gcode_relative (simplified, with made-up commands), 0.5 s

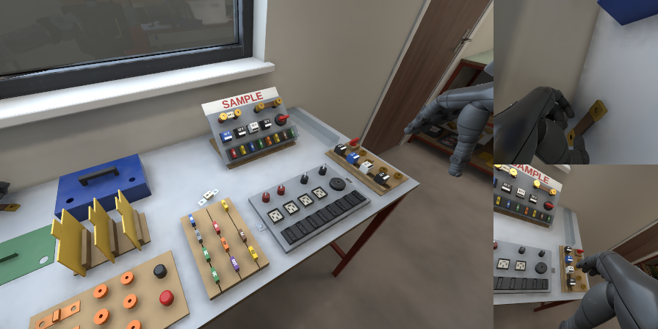R 394 -334 283, 0 0 -100, 100 0 0, 96, tips 15 -12 123, 21 106 124, 4 106 125, -13 107 122, -28 104 102. L 454 736 20, 2 37 -93, -100 5 0, 17, tips 17 -25 107, 17 -69 107, 6 -44 74, -10 -40 66, -21 -40 60. Base. Head 0 40. Camera 102 1 511, 73 0 -68, 0 -100 0

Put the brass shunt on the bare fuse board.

T1 G91 G1 X0.0 Y-0.1 Z0.0
T2 G91 G1 X3.1 Y2.8 Z-4.2 A0.5 B0.0 C0.5 S17.0
